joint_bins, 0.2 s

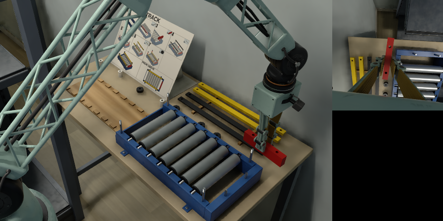R joints 22 38 98 0 44 73, 774 -293 124, 1 0 -100, -100 8 -1, 21. Torso joints 55. Camera -42 -694 990, 52 55 -65, 73 -68 0

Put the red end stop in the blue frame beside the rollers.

130 119 131 128 133 147 17 128
